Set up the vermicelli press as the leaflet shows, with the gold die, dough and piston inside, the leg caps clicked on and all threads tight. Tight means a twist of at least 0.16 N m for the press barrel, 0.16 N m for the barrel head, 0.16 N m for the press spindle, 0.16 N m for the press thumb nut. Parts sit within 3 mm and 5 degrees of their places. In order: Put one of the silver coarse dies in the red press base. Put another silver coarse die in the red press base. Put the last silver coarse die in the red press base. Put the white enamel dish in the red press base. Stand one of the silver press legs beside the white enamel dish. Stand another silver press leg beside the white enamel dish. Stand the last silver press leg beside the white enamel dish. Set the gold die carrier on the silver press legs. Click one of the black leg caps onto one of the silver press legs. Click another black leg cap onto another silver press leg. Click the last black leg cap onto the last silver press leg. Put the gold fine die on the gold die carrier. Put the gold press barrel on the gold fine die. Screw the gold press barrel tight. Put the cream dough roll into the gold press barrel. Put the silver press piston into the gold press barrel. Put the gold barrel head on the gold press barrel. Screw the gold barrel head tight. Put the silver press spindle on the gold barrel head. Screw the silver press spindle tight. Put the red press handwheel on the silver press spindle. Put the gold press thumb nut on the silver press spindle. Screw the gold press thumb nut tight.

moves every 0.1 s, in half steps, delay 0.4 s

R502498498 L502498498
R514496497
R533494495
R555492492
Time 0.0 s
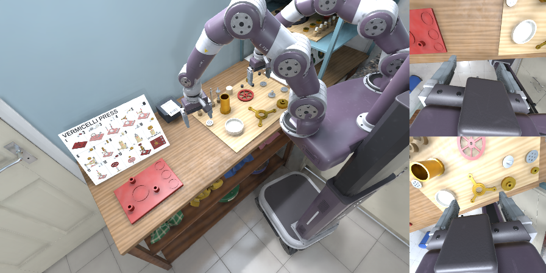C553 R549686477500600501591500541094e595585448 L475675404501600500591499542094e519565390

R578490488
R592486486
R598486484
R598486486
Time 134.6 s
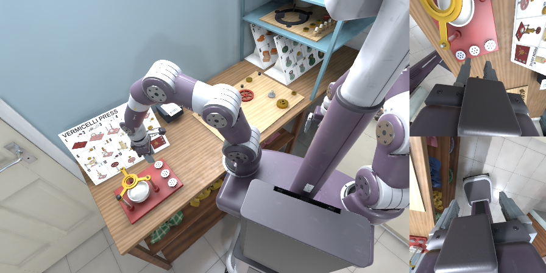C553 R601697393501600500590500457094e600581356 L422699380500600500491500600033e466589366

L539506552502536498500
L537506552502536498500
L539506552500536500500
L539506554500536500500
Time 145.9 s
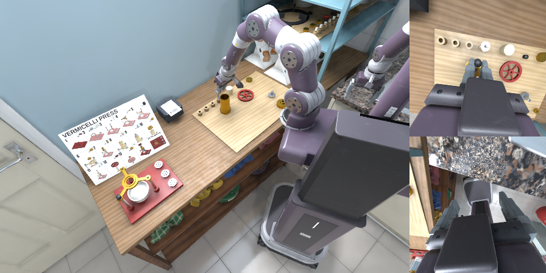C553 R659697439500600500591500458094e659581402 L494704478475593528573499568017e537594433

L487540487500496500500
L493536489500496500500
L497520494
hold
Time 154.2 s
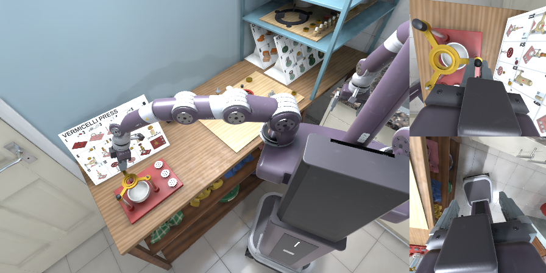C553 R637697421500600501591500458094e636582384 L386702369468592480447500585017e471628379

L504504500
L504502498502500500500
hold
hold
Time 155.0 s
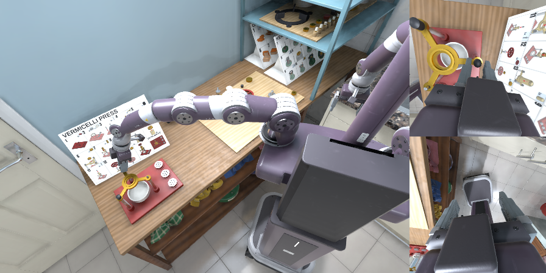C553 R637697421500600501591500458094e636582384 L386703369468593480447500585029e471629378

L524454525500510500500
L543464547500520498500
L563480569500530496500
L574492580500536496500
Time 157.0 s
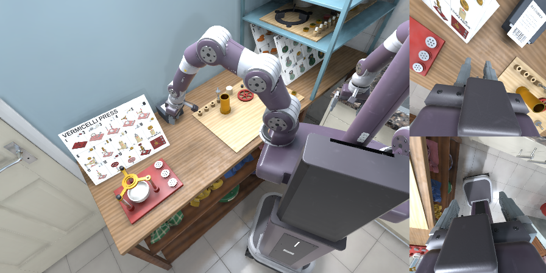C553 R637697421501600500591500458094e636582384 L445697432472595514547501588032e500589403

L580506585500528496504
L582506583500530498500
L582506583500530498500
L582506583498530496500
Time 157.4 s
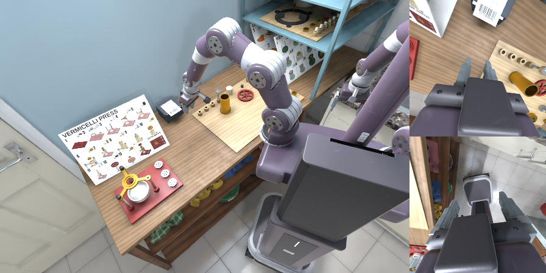C553 R637697421501600500591500458094e636582384 L462699450477596518564501577032e507589412

L580506583498528496500
L580506583500528498500
L580504583500528498503
L580506581498526498500
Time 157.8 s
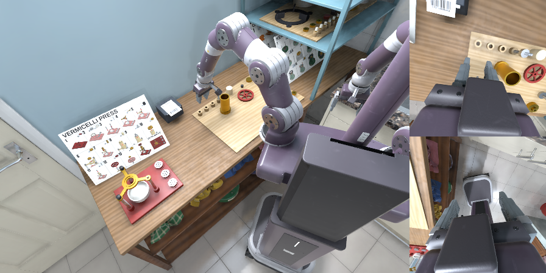C553 R637697421500600500591500458094e636582384 L481701470484597521581501559036e515591421

L580508583500526498496
L580514581500524498500
L580522581498522498500
L576532578498522498500
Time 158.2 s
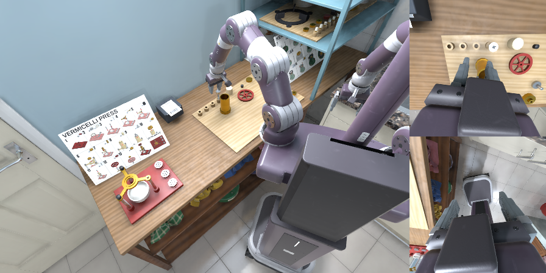C553 R637697421500600500591500458094e636582384 L498703488489597522591501542038e523595431

L574540576500520498500
L573546572500518498500
L571550572500518498504
L567556567500516498500
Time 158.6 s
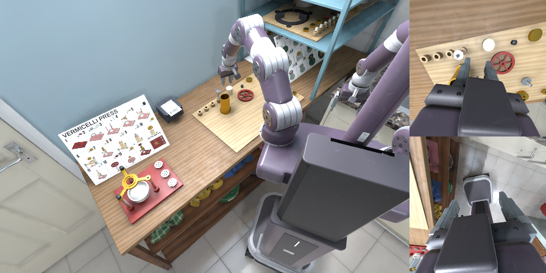C553 R637697421500600501591500458094e636582384 L513708503493598521596501528035e531604442

L562560563500516500500
L546552545502512500497
L529542527
L515524512
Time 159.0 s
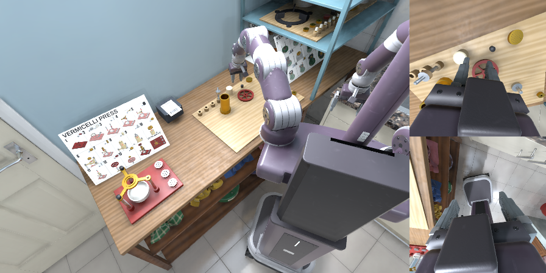C553 R637697421500600501591500458094e636582384 L528719519497598520599500515039e538622451

hold
L500500498
L500500498500500500500
hold
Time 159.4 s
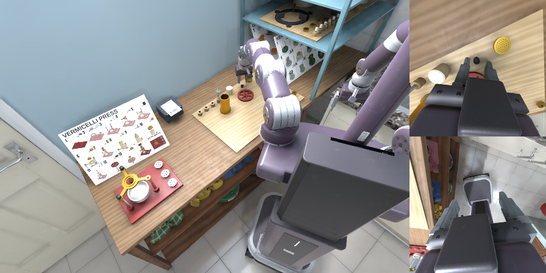C553 R637697421500600500591500458094e636582383 L535728526498598520600500510036e542636455

hold
hold
hold
hold
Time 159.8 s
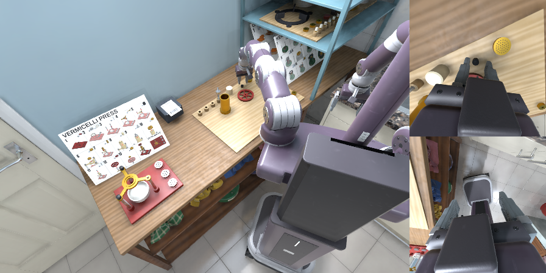C553 R637697421500600500591500458094e636582384 L535729526498598520600500510036e542637455

L500496498
hold
L500496496
L500496496
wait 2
L498510498
L496526498502502500500
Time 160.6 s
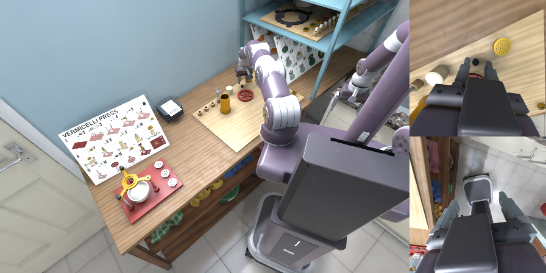C553 R637697421500600500591500458094e636582384 L535729526498598520600500510036e542636455

L496532498
L498530498
L500518498
L500506496
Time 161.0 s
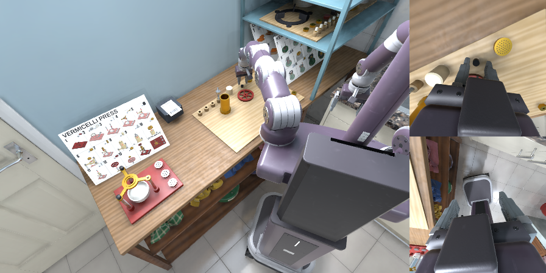C553 R637697421500600500591500458094e636582384 L535731526498598520600500509036e542639455

hold
L502496498500500498472
hold
hold
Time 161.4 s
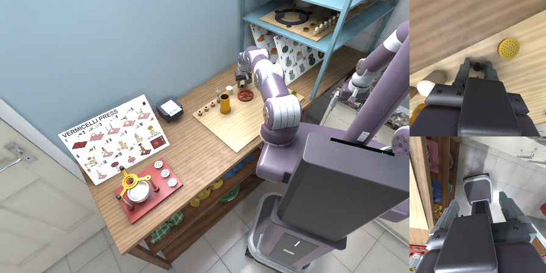C553 R637697421500600500591500458094e636582384 L534736526498598521600500509036e541644455

hold
L500498496
hold
hold
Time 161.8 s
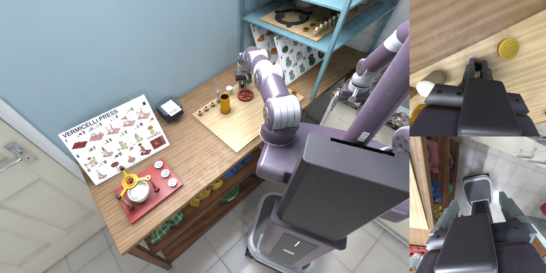C553 R637697421500600500591500458094e636582384 L534736526499598521600499509017e541644455

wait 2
L498478496
L495458489
L483438470500496500500
L467428448500490502500
L455428431500488502500
L450436422498488500500
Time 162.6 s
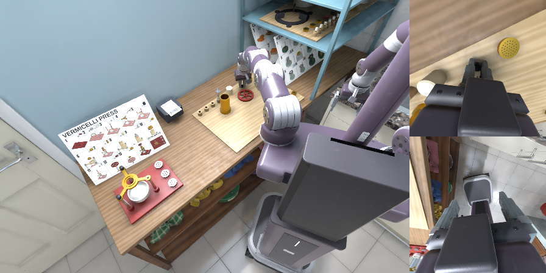C553 R637697421500600500591500458094e636582384 L534732525499598521600499509017e541639455

L448442420498486500500
L446446420498484500500
L444448418496482500500
L444450418496482500500
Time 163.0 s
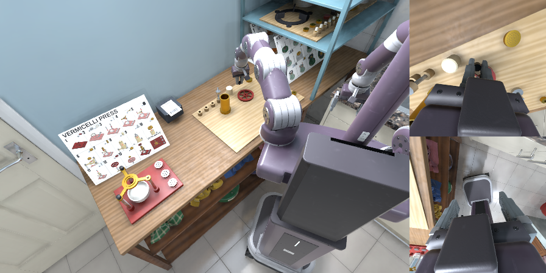C553 R637697421500600500591500458094e636582384 L525718512497598522599500517017e536616448

L450462422498482500500
L451474427498482502500
L446484420498480502500
L441488411498478500500
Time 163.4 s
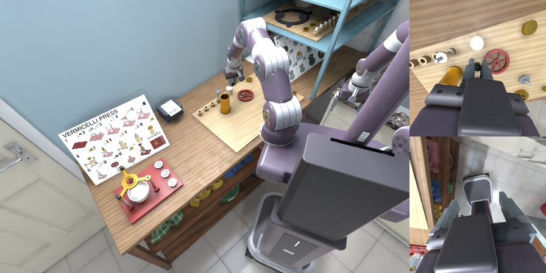C553 R637697421500600500591500458094e636582384 L514708497495598521596499528017e530600438

L437490407498476500500
L435490407500474502500
L436492405500472502500
Re500500498 L438490405498470500500e466478458
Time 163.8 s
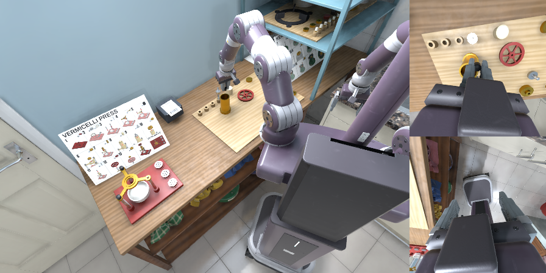C553 R637697421500600500591500458094e636582384 L502704481492598520591500541017e524592428

L437490407498470500500
L435490407498470502500
L436490405498468502500
L438490403498466500500
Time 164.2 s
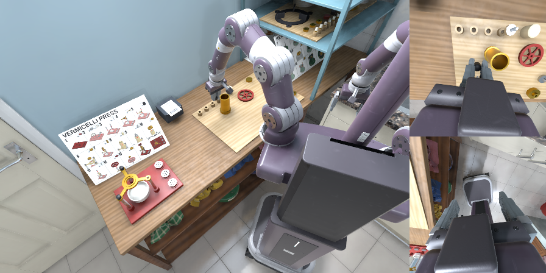C553 R637697421500600500591500458094e636582384 L489702461488598518581499558017e517587418

L438490405498468500500
L436492405498468502500
L436490403498466502500
L436490405498466502500
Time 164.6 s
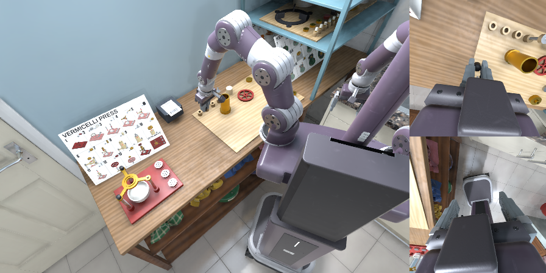C553 R637697421500600500591500458094e636582384 L473700439484598514564499577017e511584407

L438490405498468502500
L438490403498470502500
L438490403498470502500
L438490403498470500500
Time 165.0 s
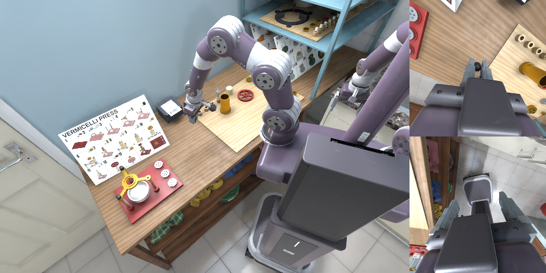C553 R637697421500600500591500458094e636582384 L459698419481598509543500590017e505584397

L438490405500472500500
L438490405500472502500
L438490405498474502500
L438488405498476502500
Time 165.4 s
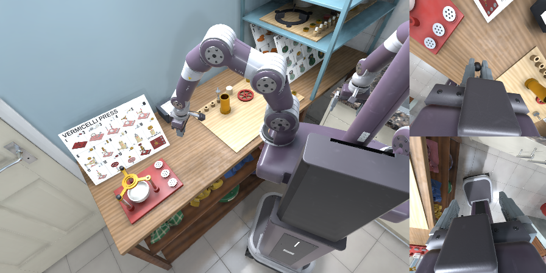C553 R637697421500600500591500458094e636582384 L448697402480598505525500597017e499585387

L440490405498476502500
L440492405498478502500
L441494409498480502500
L444500416498482502500
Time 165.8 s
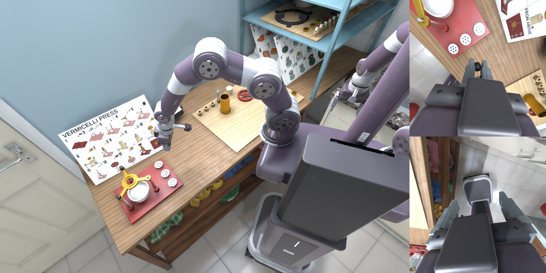C553 R637697421500600500591500458094e636582384 L432695380480598501503499600017e493589377

L460508438498488502500
L478514461500494502500
L490510483
hold
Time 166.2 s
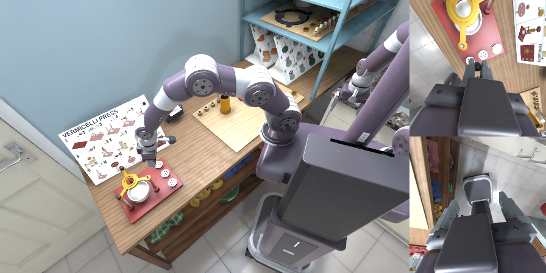C553 R637697421500600501591500458094e636582384 L419694361480598498488500599017e486596368

hold
hold
hold
hold
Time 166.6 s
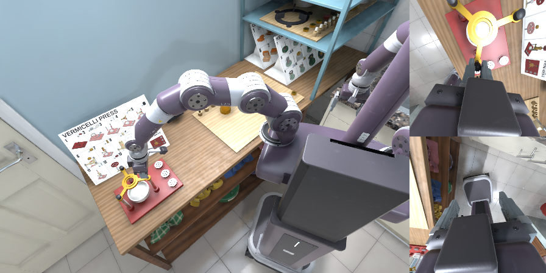C553 R637697421500600501591500458094e636582384 L416696356479598497486500599017e484600366

hold
L504498502
hold
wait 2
L502500498
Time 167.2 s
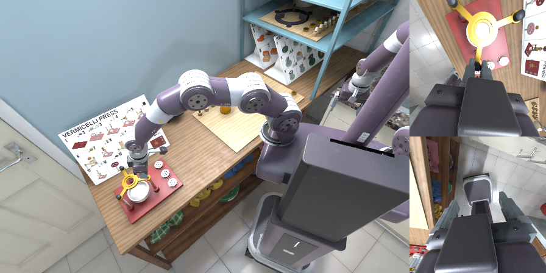C553 R637697421500600501591500458094e636582384 L416696356479598497486500599017e484600366

L502504498
L502508500
L502508500
L502508500
L502506500
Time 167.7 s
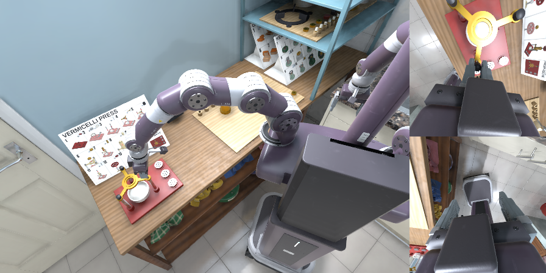C553 R637697421500600501591500458094e636582384 L416697356479598497486500599017e484600366

L502506500
L502508500
L502508500
L504508500
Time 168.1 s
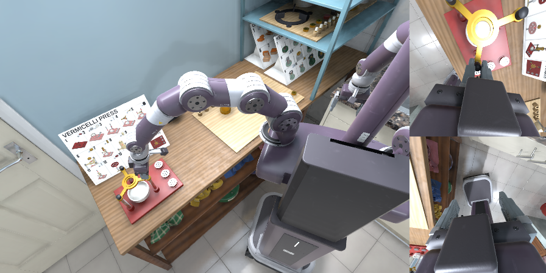C553 R637697421500600501591500458094e636582384 L416699356479598497486500599017e483602366

L504508500
L502508500
L502508500
L502506500
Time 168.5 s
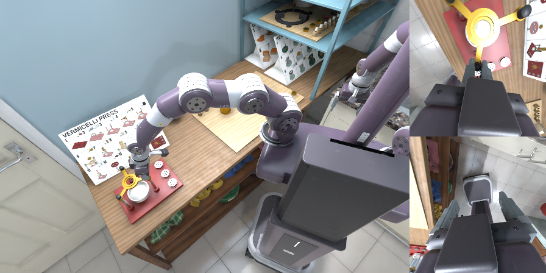C553 R637697421500600501591500458094e636582384 L416701356479598497486500599017e482603366

L502508500
hold
hold
L500500500
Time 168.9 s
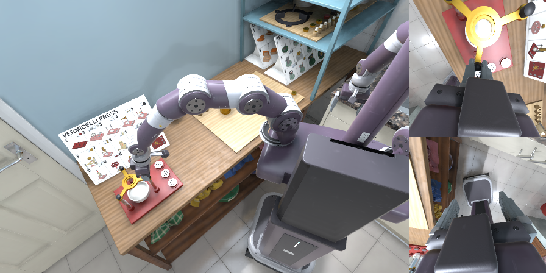C553 R637697421500600501591500458094e636582384 L416703356479598497486500599017e482604366

hold
hold
hold
L502498500
hold
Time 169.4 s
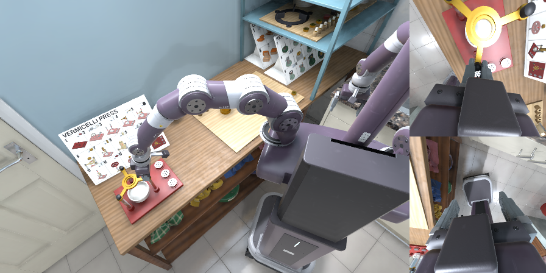C553 R637697421501600501591500458094e636582384 L415703356479598497486500599017e482604366

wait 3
L504500500500500500514
L504504498500500500512
L504506498
hold
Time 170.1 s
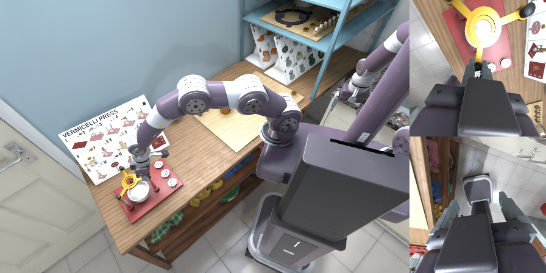C553 R637697421500600501591500458094e636582384 L415703356479598497486500599017e482604366

hold
hold
L504488500
L502472500
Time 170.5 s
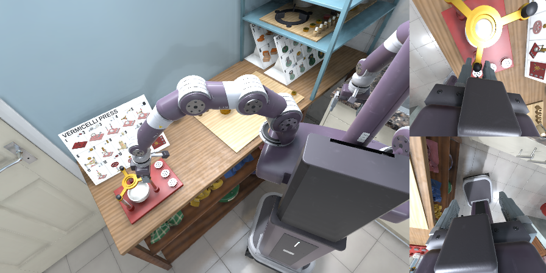C553 R637697421500600501591500458094e636582384 L416704356479598497486500599029e482604366

L505462507500500500504
L514460518500502500500
L526468539500506500500
L541486567500512500500
L552502584500518500504
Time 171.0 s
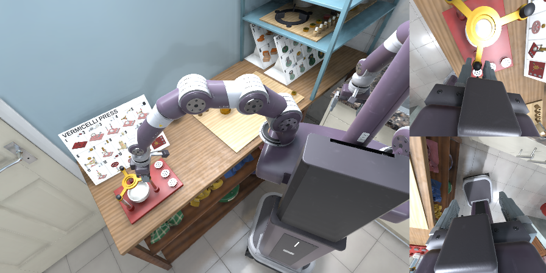C553 R637697421501600501591500458094e636582384 L416700356479598497486500599030e483601366

L557512588500520498500
L557518588500522498503
L557520590500522500500
L557518590500524500504
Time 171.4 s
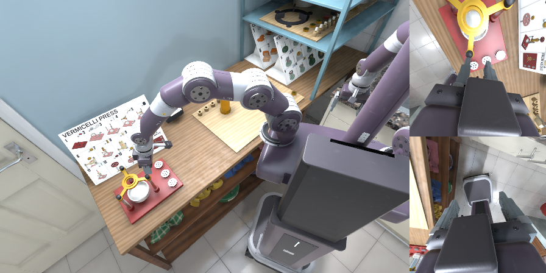C553 R637697421501600501591500458094e636582384 L423696367479598498492500600037e489594373

L559518591502524498500
L559520591502526498503
L557520590502528498500
L557520590502528498503
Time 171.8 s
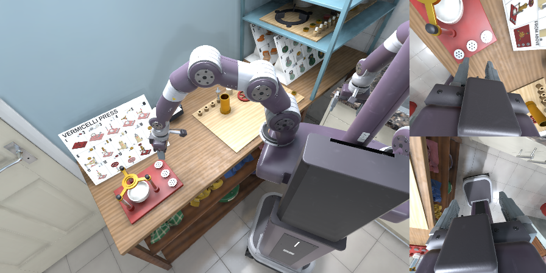C553 R637697421501600501591500458094e636582384 L436700388479598501511501599044e493590383

L559520591500528500500
L559520591500528500504
L559520591502530498500
L557520588502530498503
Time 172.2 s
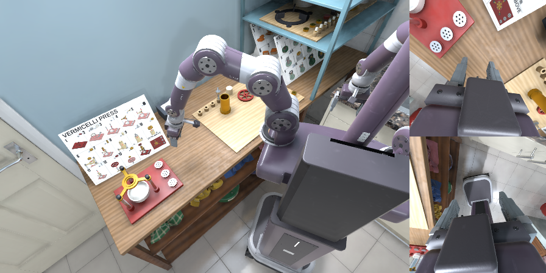C553 R637697421501600501591500458094e636582384 L447704406480598505528501596050e497590393

L555518586502530500500
L549514573502524500500
L535510554502518498500
L521506532502510498500
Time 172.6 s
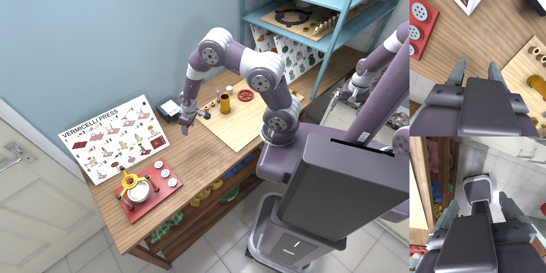C553 R637697421501600500591500458094e636582384 L461709427482598509550501587057e501592404

hold
L504498502502502500504
L502498498
L502498498500500500500
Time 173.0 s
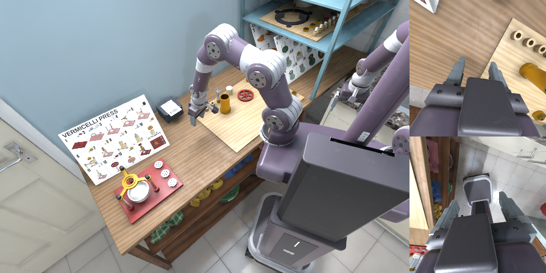C553 R637697421500600500591500458094e636582384 L469712439484598512561501579057e504594412

L500498498500500500497
L500498498500500500500
hold
hold
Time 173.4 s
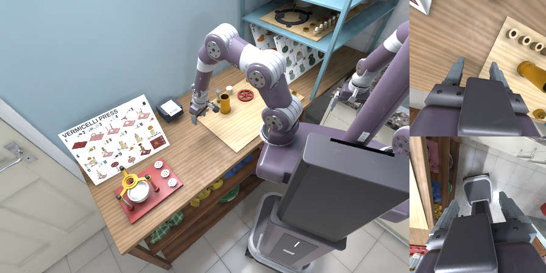C553 R637697421500600500591500458094e636582384 L469712440484598512562500579061e504594412

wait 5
B504498500
B514492499
B527484499
L510496503 B538477499
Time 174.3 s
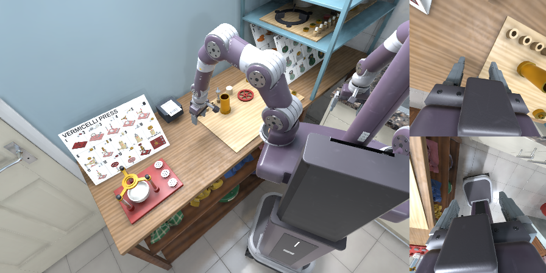C553 R637697421500600500591500458094e636582384 L469712440484598512562500579058e504594412

B543474498
B542475498
B534480498
B522487499
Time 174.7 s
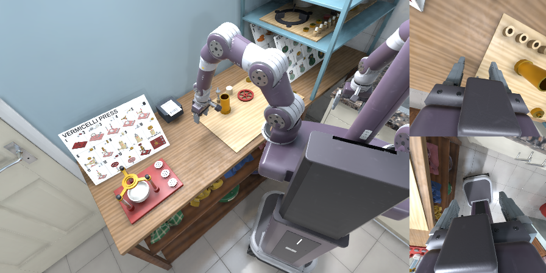C553 R647697427501600501591500458094e647582390 L479712446484598513562500579058e515594419

hold
hold
hold
hold
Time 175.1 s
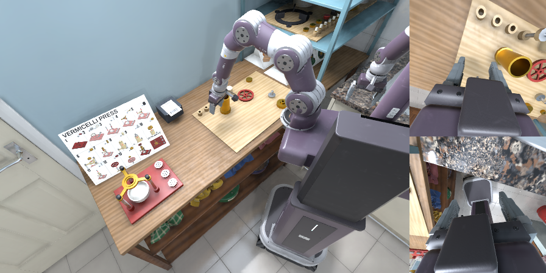C553 R662698438500600500590500457094e661582400 L495712457483598512563501578058e529594429

hold
hold
hold
hold
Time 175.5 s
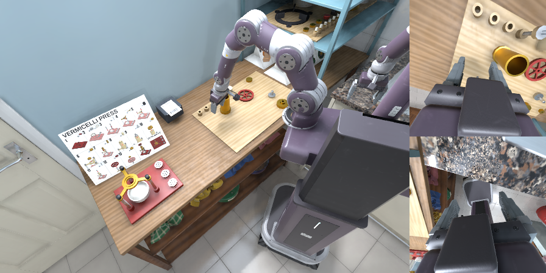C553 R661697437501600501590500457094e661582400 L494712456484598513562500578058e529594429

L504482502500502500500
L511464513500504500500
L525456535500512500500
L538458556500520500500
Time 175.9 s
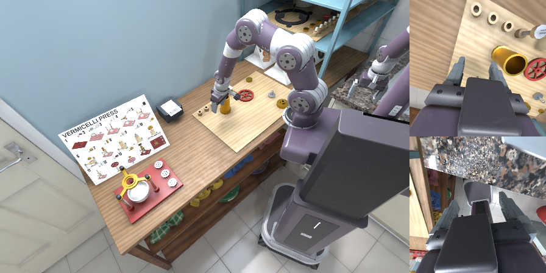C553 R662697438500600500590500457094e661582400 L495712457484598512562501578058e529594429

L549470573500524500500
L554484584502526500500
L557496588502528498500
L557502588500528498500
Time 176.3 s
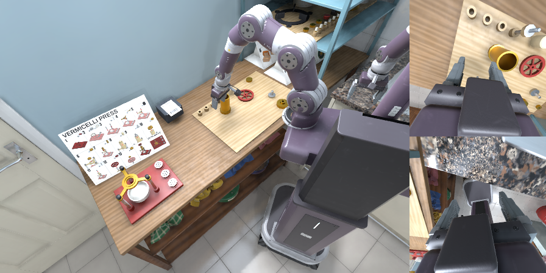C553 R662697437500600500590500457094e661582400 L498705463484598513567501574058e535589430

L557506588500526498500
L559512587502524498500
L558518584502522500500
L556524584502522500500
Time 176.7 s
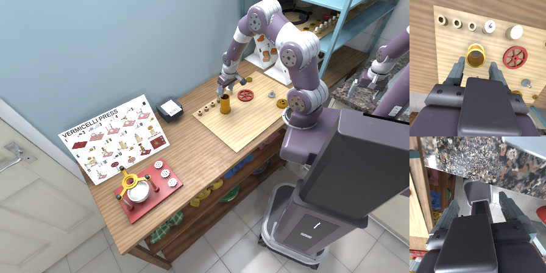C553 R662697438500600500590500457094e661582400 L509702481487598516581501559058e542591439

L554530582502520498500
L554534582504516498500
L554536580504510498500
L554536580502506500500
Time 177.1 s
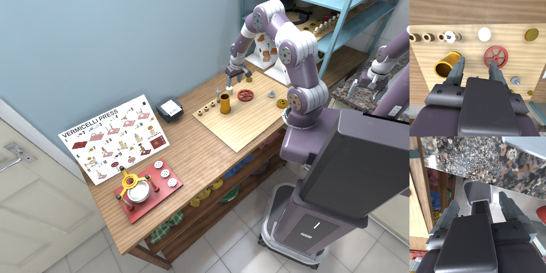C553 R662697438500600500590500457094e661582400 L523707502491598517591501542058e548598450

L554538580
L552540578
L547542573
L541544565
